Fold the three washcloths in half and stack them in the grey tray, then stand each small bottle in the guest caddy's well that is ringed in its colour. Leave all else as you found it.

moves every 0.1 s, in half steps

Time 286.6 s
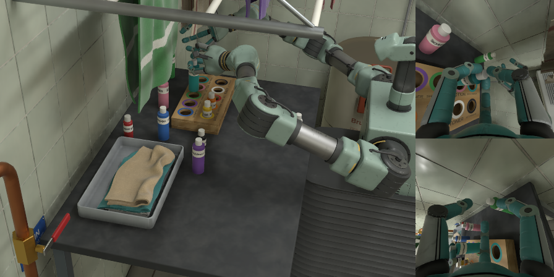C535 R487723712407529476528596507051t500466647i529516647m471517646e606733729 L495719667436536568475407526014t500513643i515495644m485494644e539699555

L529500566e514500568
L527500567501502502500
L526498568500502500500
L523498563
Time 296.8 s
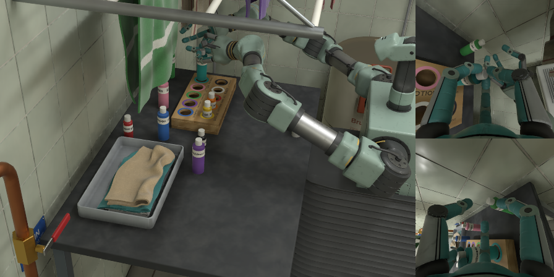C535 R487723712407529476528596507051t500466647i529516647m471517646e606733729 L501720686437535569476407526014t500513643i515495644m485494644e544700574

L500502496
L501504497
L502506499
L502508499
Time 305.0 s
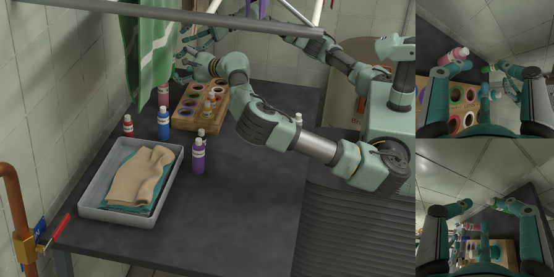C535 R487723712407529476528596507051t500466647i529516647m471517646e606733729 L484721656432535564475406524052t500534647i529483646m471483647e537701549

L439514472500494500500
L452512478
L465508485
L479504491
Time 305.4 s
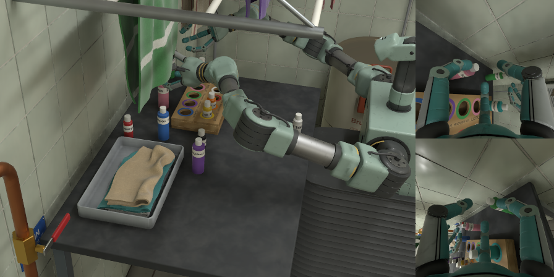C535 R487723712407529476528596507051t500466647i529516647m471517646e606733729 L475723652430535563474406523052t500534647i529483646m471483647e536705548

L490500494501498502500
L498498496
hold
hold
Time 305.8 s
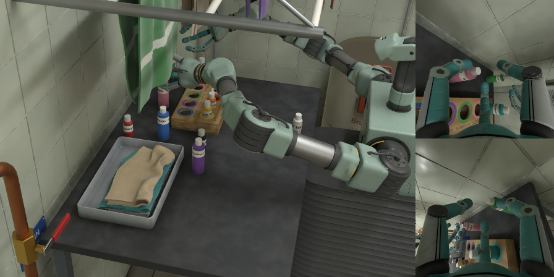C535 R487723712407529476528596507051t500466647i529516647m471517646e606733729 L473724652430534562474406523052t500534647i529483646m471483647e536705548

hold
L500500500
L497504504
L493510508
L489516513
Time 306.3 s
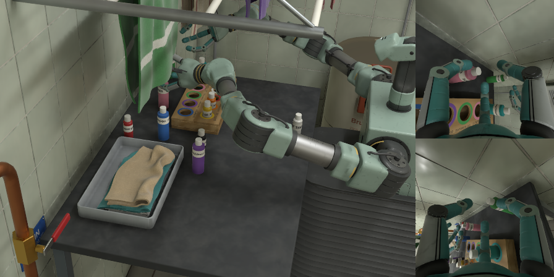C535 R487723712407529476528596507051t500466647i529516647m471517646e606733729 L473724653430534562474406523052t500534647i529483646m471483647e536706548

L487520514
L486522512
L490518507
L494514506
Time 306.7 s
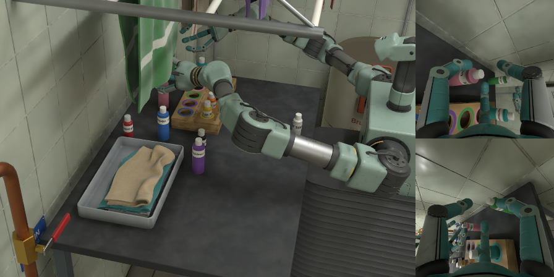C535 R487723712407529476528596507051t500466647i529516647m471517646e606733729 L471728655430534562474406523052t500534647i529483646m471483647e535709551

L496508502
hold
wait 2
L504498498
hold
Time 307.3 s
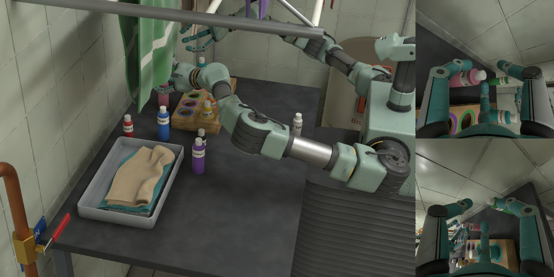C535 R487723712407529476528596507051t500466647i529516647m471517646e606733729 L470729655430534562474406523052t500534647i529483646m471483647e535710552

hold
Lt500496500i497502500m503502500
L504496498t500497499i496502499m504502499
Lt500497500i498502500m502501500
Lt500496500i496502500m504502500
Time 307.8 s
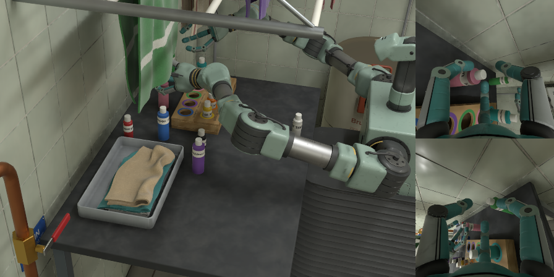C535 R487723712407529476528596507051t500466647i529516647m471517646e606733729 L470730656430534562474406523046t500531646i527484646m473485646e535710552

hold
Lt500496500i496502500m504502500
Lt500497499i496503499m504503499
Lt500499500i499501500m501501500
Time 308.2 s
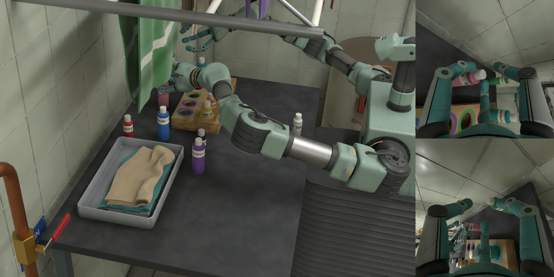C535 R487723712407529476528596507051t500466647i529516647m471517646e606733729 L470729656430534562474406523035t500526646i522487646m478487646e535710552

L501496497t500497499i496502499m504502499
Lt500498501i499501501m502501501
Lt500499500i498501500m502501500
Lt500496499i494503498m506504498
Lt500499500i498501500m502501500
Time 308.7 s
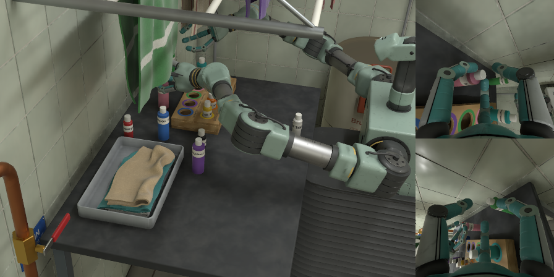C535 R487723712407529476528596507051t500466647i529516647m471517646e606733729 L470729656430534562474406523029t500523646i519489646m481489646e535710552

Lt500496499i495503498m505503498
Lt500501501i502499501m499499501
Lt500498499i497502499m503502499
Lt500495498i493504497m507504497
Li493504497
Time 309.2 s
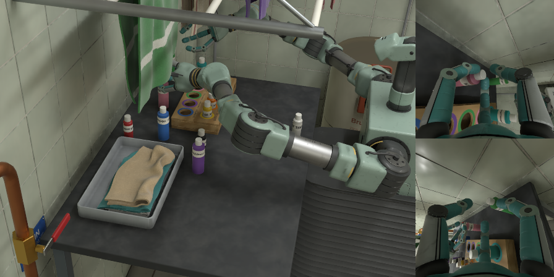C535 R487723712407529476528596507051t500466647i529516647m471517646e606733729 L470729656430534562474406523020t500518644i516492645m485492645e535710552

Lt500494498i492505496m509505496
Li491504496m509504496
hold
hold
hold
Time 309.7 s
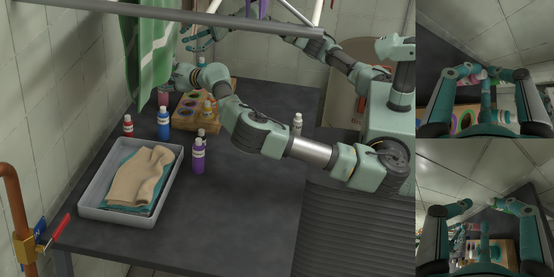C535 R487723712407529476528596507051t500466647i529516647m471517646e606733729 L470729656430534562474406523015t500514643i515494644m485494644e535710552

hold
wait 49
L504490498
L504482498e505484509
L508468498497500499500e509474509
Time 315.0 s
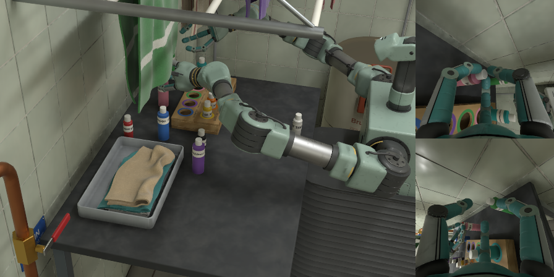C535 R487723712407529476528596507051t500466647i529516647m471517646e606733729 L470728656430534562474406523015t500514643i515494644m485494644e535709552

L512458498e510468510
L524450503
L537448505499502498500
L550456512
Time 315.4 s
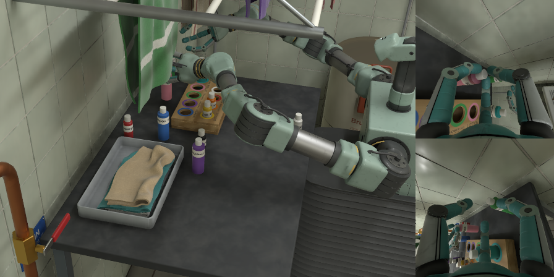C535 R487723712407529476528596507051t500466647i529516647m471517646e606733729 L474721656430536562474407524015t500514643i515494644m485494644e537704553

L557468517500504500500
L562480526500506500500
L562490530500506500500
L562496535500506500500
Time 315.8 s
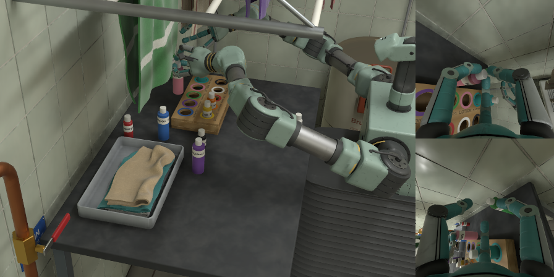C535 R487723712407529476528596507051t500466647i529516647m471517646e606733729 L483718661432536564474407525015t500514643i515494644m485494644e539700554

L561498537500506500500
L560498540500506500500
L559498541500506500500
L553498539e510492535
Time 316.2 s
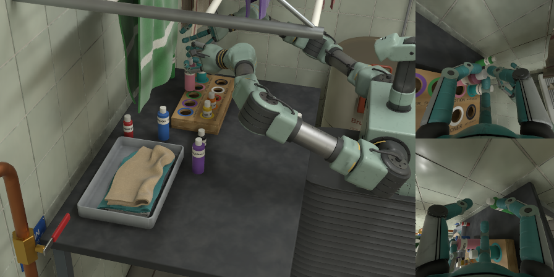C535 R487723712407529476528596507051t500466647i529516647m471517646e606733729 L492719667434536566475407526015t500514643i515494644m485494644e540698558

L544500535500504500500e509494534
L535500527e508496527
L525500521e505500522
L515498510500502500500
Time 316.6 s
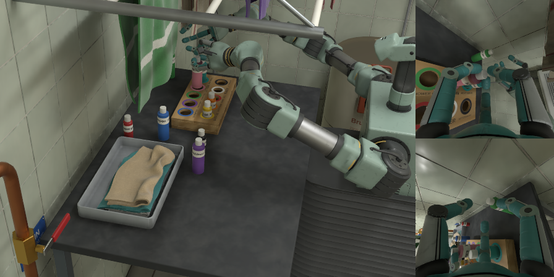C535 R487723712407529476528596507051t500466647i529516647m471517646e606733729 L498719672435536567475407526015t500514643i515494644m485494644e541697562

hold
L504496500
hold
hold
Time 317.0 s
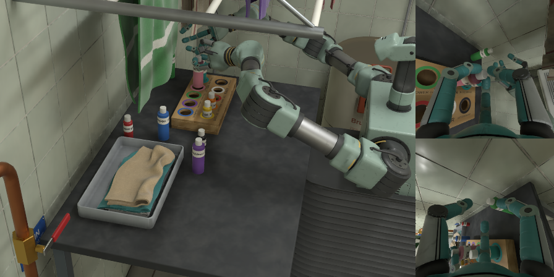C535 R487723712407529476528596507051t500466647i529516647m471517646e606733729 L498719673435536567475407526015t500514643i515494644m485494644e541697563

hold
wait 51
L500500496
L500504496
hold
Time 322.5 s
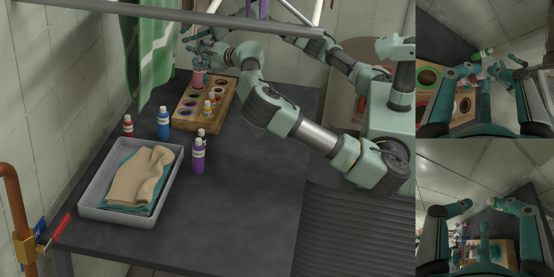C535 R487723712407529476528596507051t500466647i529516647m471517646e606733729 L498720673435536567475407526015t500514643i515494644m485494644e541697562

L501504497
L502504499498502501500
L502506499
L502508499
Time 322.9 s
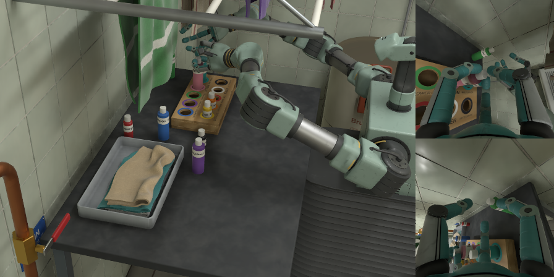C535 R487723712407529476528596507051t500466647i529516647m471517646e606733729 L498721673436536567476407527015t500514643i515494644m485494644e541698562

L501510497
L503510496
L503510496
L503510496
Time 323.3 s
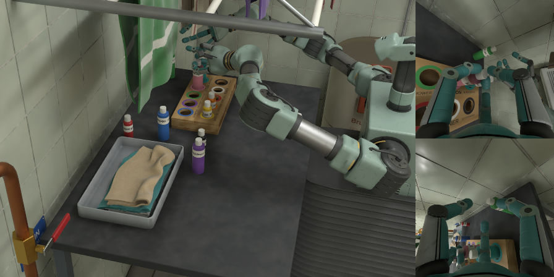C535 R487723712407529476528596507051t500466647i529516647m471517646e606733729 L498723673436537567476407527015t500514643i515494644m485494644e540699562

L502510499
L502510499
L502512499
L504512498
